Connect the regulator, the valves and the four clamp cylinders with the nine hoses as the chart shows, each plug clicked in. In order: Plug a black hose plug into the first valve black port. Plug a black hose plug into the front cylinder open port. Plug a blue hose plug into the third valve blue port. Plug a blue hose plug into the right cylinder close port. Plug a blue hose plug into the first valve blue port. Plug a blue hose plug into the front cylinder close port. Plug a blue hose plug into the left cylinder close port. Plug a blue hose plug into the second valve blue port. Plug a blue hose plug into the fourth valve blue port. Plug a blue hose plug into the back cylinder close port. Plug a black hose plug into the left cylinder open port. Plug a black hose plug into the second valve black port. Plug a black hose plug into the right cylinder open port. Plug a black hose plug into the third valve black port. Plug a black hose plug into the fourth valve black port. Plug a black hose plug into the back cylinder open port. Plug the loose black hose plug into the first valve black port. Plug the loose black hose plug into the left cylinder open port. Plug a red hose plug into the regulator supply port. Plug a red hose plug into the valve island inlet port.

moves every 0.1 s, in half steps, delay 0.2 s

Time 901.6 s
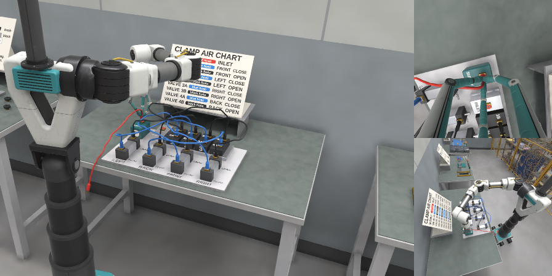C529 R434713684498600501590501543002t500494700i505503699m491507701e489628614

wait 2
R502514496
R502510499
R502504499
R500500497
R500494497
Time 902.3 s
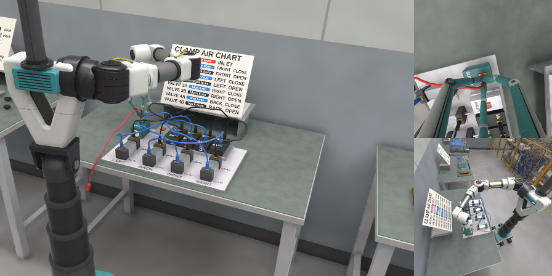C529 R434713684499600500590501543002t500494700i505503699m491507701e489628614

R500490497
hold
R499492498
hold
hold
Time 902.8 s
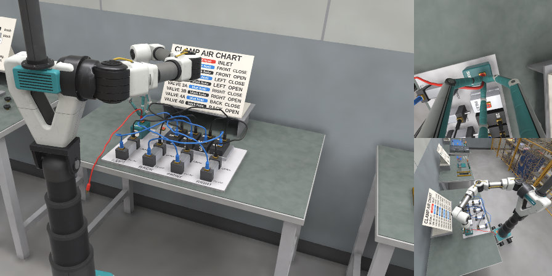C529 R435712684499600500590501543002t500494700i505502699m491506701e489628614

R499496498t500508496i493496497m511493495
R497498500t500505497i496498498m508494496
R497496503t500496499i505503500m499499498
R498492507t500488500i512508501m492504499
R497488513t500480500i518512501m486508499
R499486518t500480499i517511500m483511499
R501482527t500486500i513507500m487508500
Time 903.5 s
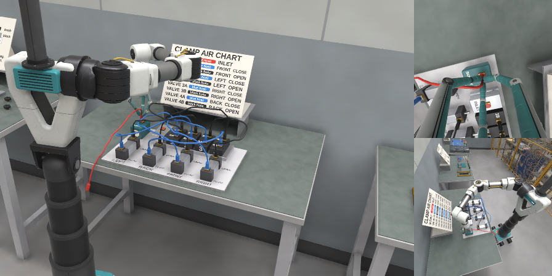C529 R435712685499600500590501543011t500488700i510505699m489506700e489628614

R503478536t500494500
R503472542500504500500i503501500m498501500
R500466541500508500500
R488450533502516499500
R478432523502526499500
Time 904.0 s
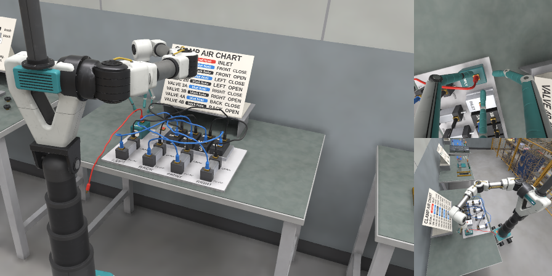C529 R435709690499600500590501543054t500467700i529516700m471517699e485626616

R469416515502534499500
R464408509500538500500
R465418505500536500500
R468436502500528500500
R479460499500518500500
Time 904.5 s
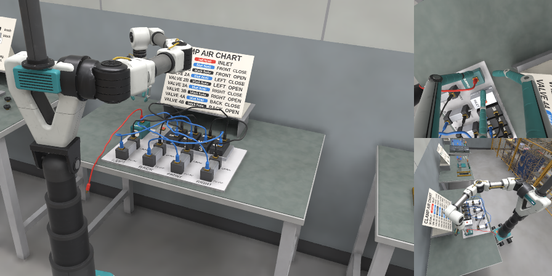C529 R432695696499600500597501526054t500467699i529516700m471517699e480620620

hold
hold
hold
hold
R488496492499508498500
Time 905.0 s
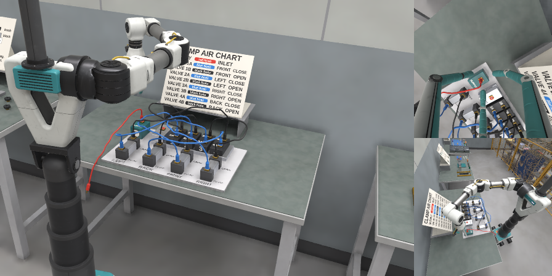C529 R428687697499600500599501513054t500467699i529516700m471517699e477616621

R480494485499516498500i499500500
R466488474499528498500t500501500m501499500
R458484464500538497500
R452482459499544498500t500504499i494497499m505497499
R449484456497548497500t500501500i499499500m501499500e493488503
R448486457497548497500t500504500i496497499m504498500
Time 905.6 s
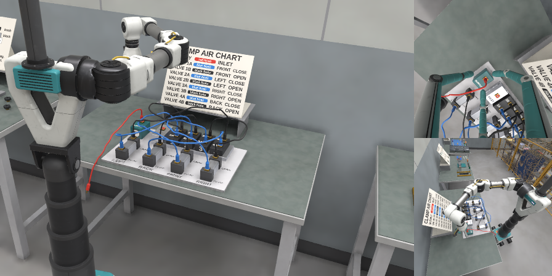C529 R424686693500600500600500500052t500467699i529516700m472516699e477615621

R449486456497548497500t500499500i501500500m500500501
R451484455499546498500t500499500i501501500m499501500
R454484452497546500500t500499500m498501500
R454486452497546500500
R452488454496548498500i500500501m501500500
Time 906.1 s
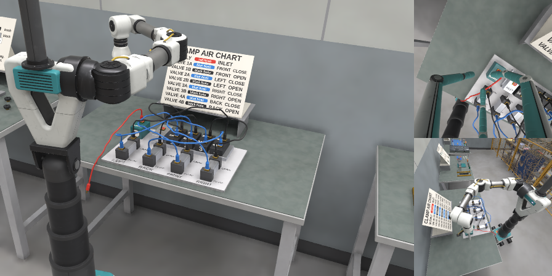C529 R414683685501600499594498467047t500469699i526514699m475515699e475613622

R452488454497548497500t500503499i495497499m505497499
R454490452497548497500t500501500i499499500m501499500
R457494447497546500500t500503500i496497499m504498500
R461498442497546500500t500500501i501501501m499501501
R465504438497546500500
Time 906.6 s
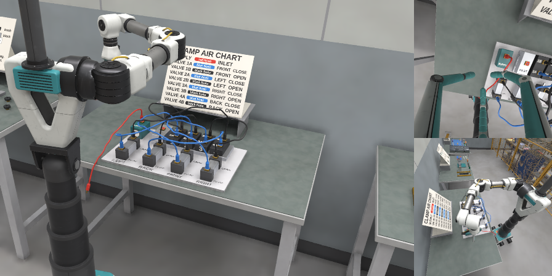C529 R405681675502600497578496438042t500471699i524513699m476514699e473612623

R466510435497548500500
R466514435496548501500m499500500
R466516435496548501500t500501500m500499500
R466514435496548501500
R466514432497548500500
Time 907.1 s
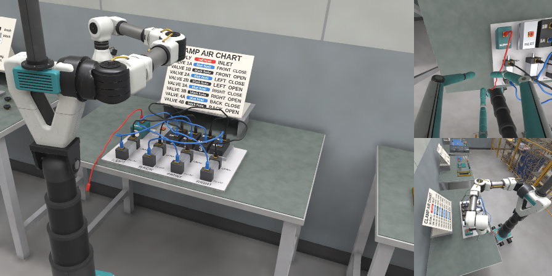C529 R399682664501600495556496417044t500471700i524514700m476514700e474613623

R466514432497546500500
R467516431497546500500t500501500i499499500m501500500
R469516433496546501500
R472516433496548501500
R473518435496548501500t500501500m501500500
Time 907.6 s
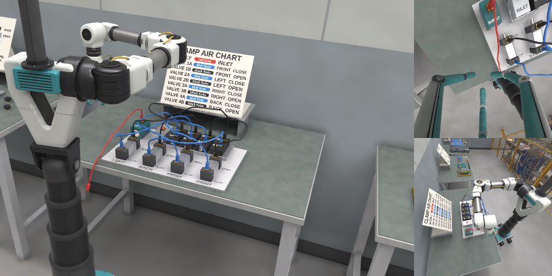C529 R392685651498600493525494403043t500472700i524514700m476513699e475616622

R474522436496548501500i499500500
R477530434497548503500
R480538431497546503500t500501500i499499500m501499500
R483548431497546503500
R486554432497546503500
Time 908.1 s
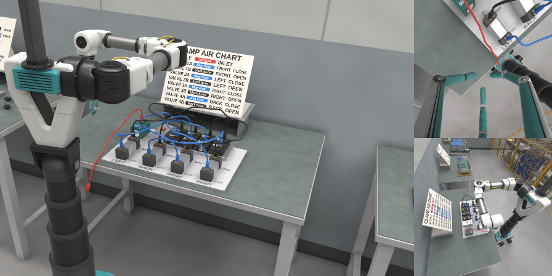C529 R386690636495600492488491401040t500474699i523513700m477514699e476619622

R486560432497548503500
R487560430498548504500
R488558428498548504500
R488556428498546504500
R491558428497546503500
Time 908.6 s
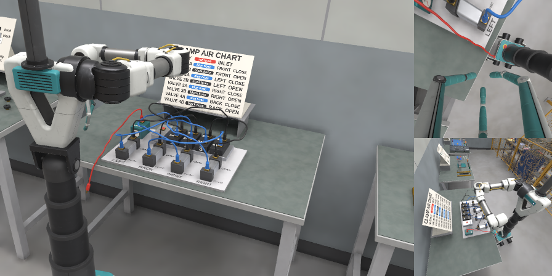C529 R383701623490599493457489411038t500475699i522513700m478513699e478627620

R493558431497546503500t500501500i498499500m501500500e509540485
R494560433497546503500i499500500
R495560437498546504500
R499564444500542503500
R503566456498540501500
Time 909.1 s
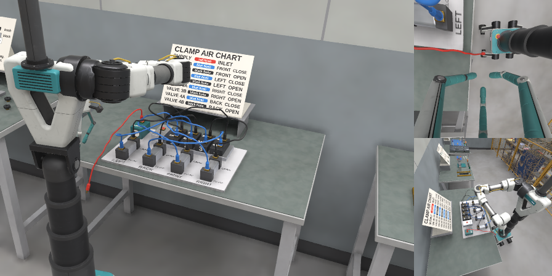C529 R381712610486599495432487427036t500475699i521512700m478513699e479635618

R509572470498534501500
R512576480498530501500
R516580487500526500500e522546470
R517584492500524500500e520542471
R516586495502522499500
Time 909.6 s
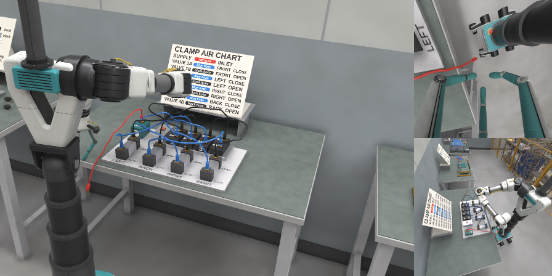C529 R382726601484599498415485450036t500476699i521512700m479513699e482647613

R515584496500522500500
R513572497502518499500
R512556496500514500500
R507534497
R503516497500504500500
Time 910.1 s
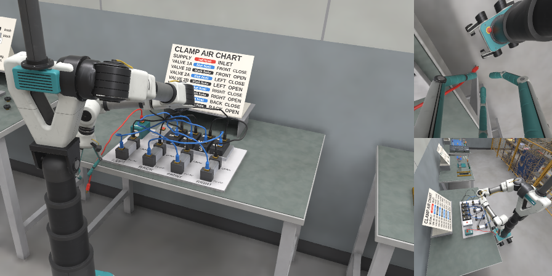C529 R386745600483599501407485466036t500476699i521512700m479513699e484656607

hold
hold
hold
R497504503503502497500i499499500m501499500
R498510507503506495500t500501500
R500520513504510492500t500504499i494497499m505497499e489520496
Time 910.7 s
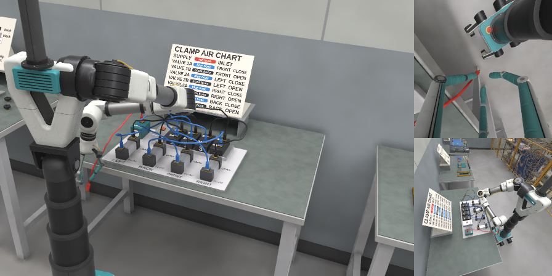C529 R387750600484599502406485469036t500476699i521512700m479513699e485659605

R504526517504512489500t500502500i498499500m501499500e489532486
R505528519506512488500t500503499i495497499m504497499e486540480
R507528518506512488500t500508498i490494497m510494497e486538480
R504524515505508491500t500499500i500499500m500500501e490528488
R503520513t500504500i494497499m505497499e494516492
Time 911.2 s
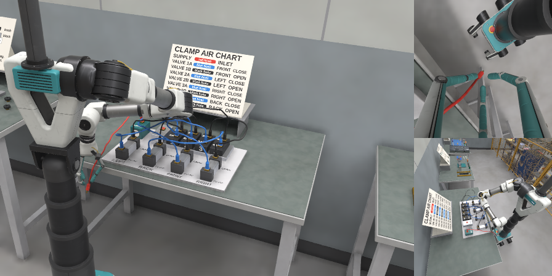C529 R388753602488599504404490474029t500478699i517510699m482511699e483663603

R500512510502502496500t500498502i504503502m497502502
R501508507t500501500i498499500m503498499
Rt500499501i505502501m497502501
hold
Ri503502501
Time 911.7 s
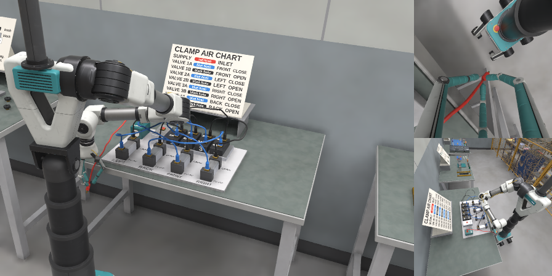C529 R389758606494600507402496478019t500482699i513508699m487507699e480667602

Rt500501500i500501501m500500501
hold
Rt500505500i495497500m504498500
Rt500505500m505497500
Rt500505500i495497500m505497500
R497498500t500505500i495497500m504498500
